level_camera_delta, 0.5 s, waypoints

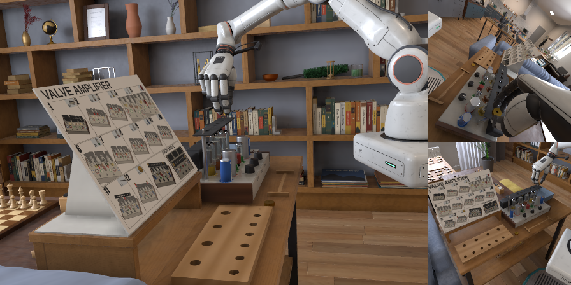R 28 176 1445, 0 100 0, -38 0 -92, 16, tips 22 46 176, 34 84 178, 8 83 177, -15 61 79, -31 60 72. Base. Camera 1178, -1 20 98, 100 6 0

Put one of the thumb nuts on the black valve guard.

R500503500500500500485t502522493i497487495m500492497r500500500l501500500 B500500500
